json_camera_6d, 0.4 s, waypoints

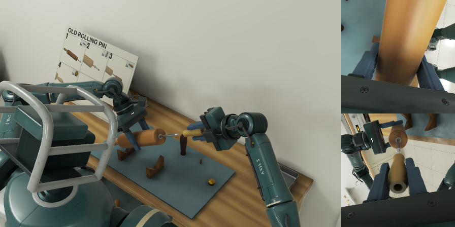R 69 53 1189, -64 12 76, 45 86 24, 25. L -92 95 1389, 45 86 24, -63 50 -60, 54. Base. Camera 1957, -1 -78 -63
{"right": {"position": [0.069, 0.053, 1.189], "rotation": [0.624, -0.497, 0.603, 0.451, 0.859, 0.242], "gripper": 0.025}, "left": {"position": [-0.092, 0.095, 1.389], "rotation": [0.635, -0.125, -0.763, -0.626, 0.497, -0.602], "gripper": 0.054}, "base": [0.000, 0.000, 0.000]}

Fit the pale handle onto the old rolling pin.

{"right": {"position": [0.063, 0.055, 1.193], "rotation": [0.625, -0.495, 0.604, 0.450, 0.860, 0.241], "gripper": 0.000}, "left": {"position": [-0.092, 0.094, 1.388], "rotation": [0.635, -0.124, -0.763, -0.626, 0.497, -0.601], "gripper": 0.044}, "base": [0.000, 0.000, 0.000]}
